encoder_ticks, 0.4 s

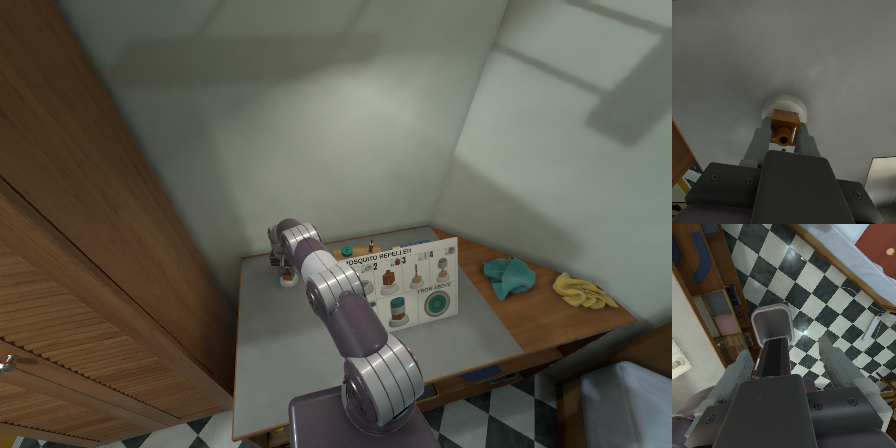R joints -7 -8 8 125 0 55 7, 311 -155 380, 0 0 -100, 0 -100 0, 94. L joints 107 76 8 48 0 47 -32, -102 705 51, 0 0 -100, 97 -26 0, 35. Torso joints 791. Base. Head 77 43. Camera -43 84 873, 16 71 -68, 98 -22 0
1968,1955,2143,3468,2049,2674,2128,94,3269,2915,2143,2593,2044,2588,1680,35,791,0,0,2048,2927,2536

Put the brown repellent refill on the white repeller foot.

1967,1955,2143,3468,2048,2674,2129,94,3270,2936,2140,2579,2043,2585,1681,15,791,0,0,2048,2927,2536
